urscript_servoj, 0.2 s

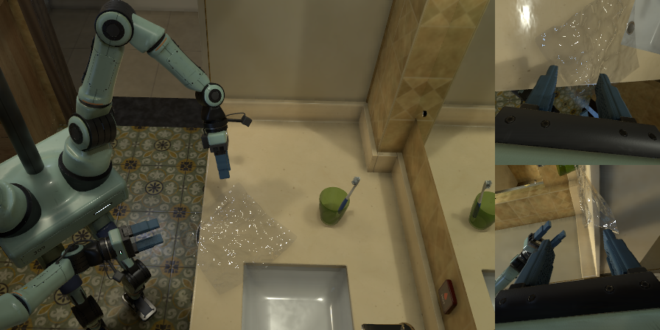R joints 29 76 37 135 123 47 33, 233 149 818, 34 94 0, 0 0 -100, 70. L joints 3 -7 -42 125 34 36 152, 253 392 905, 49 -23 -84, 62 -59 52, 54. Torso joints 281. Camera 918 -158 1961, -46 45 -77, 69 73 1
servoj([0.5004, 1.3318, 0.6499, 2.3584, 2.1529, 0.8265, 0.5780]) # right
rq_move(66) # right
servoj([0.0480, -0.1279, -0.7382, 2.1809, 0.5917, 0.6250, 2.6473]) # left
rq_move(109) # left
set_torso([0.281])

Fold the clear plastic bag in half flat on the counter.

servoj([0.0451, -0.0894, -0.6778, 2.1204, 0.4232, 0.6788, 2.6684]) # left
rq_move(98) # left
